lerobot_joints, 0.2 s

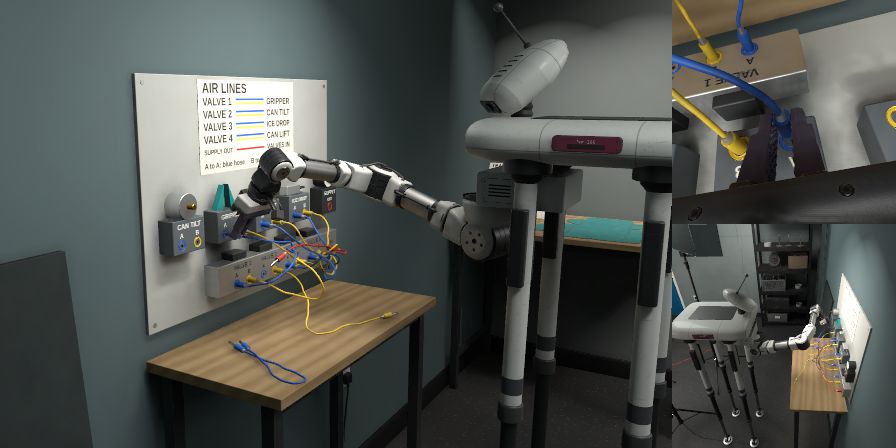R joints 16 106 -79 91 73 -93 74, 809 278 1142, 56 0 -83, 0 100 -1, 14. Torso joints 662. Base. Camera -270 1587 1491, 50 -84 -19, -86 -51 0
{"j1.pos": 15.6, "j2.pos": 106.4, "j3.pos": -78.7, "j4.pos": 90.9, "j5.pos": 73.3, "j6.pos": -92.6, "j7.pos": 74.3, "grip.pos": 12, "t1.pos": 662.1, "forward.pos": 0.0, "left.pos": 0.0, "turn_left.pos": 0.0}

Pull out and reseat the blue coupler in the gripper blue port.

{"j1.pos": 16.6, "j2.pos": 106.5, "j3.pos": -77.4, "j4.pos": 95.2, "j5.pos": 74.2, "j6.pos": -94.7, "j7.pos": 77.4, "grip.pos": 0, "t1.pos": 662.1, "forward.pos": -0.5, "left.pos": -0.1, "turn_left.pos": 0.0}
